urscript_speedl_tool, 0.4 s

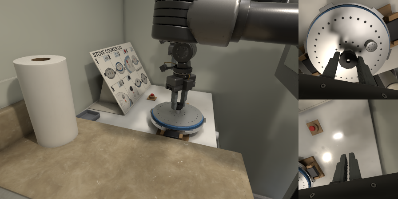R 144 231 917, 0 100 0, 38 0 92, 6. L 128 298 592, 1 100 0, 81 -1 58, 37. Base. Camera 391, 2 43 90, 100 -4 0

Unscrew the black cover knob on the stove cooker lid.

speedl(in_tool([0.000, 0.000, 0.000, 0.00, 0.00, 0.00]), a=5) # right
rq_move(236) # right
speedl(in_tool([0.000, 0.000, 0.000, 0.00, 0.00, 0.00]), a=5) # left
rq_move(123) # left
set_base([0.000, 0.000, 0.000])
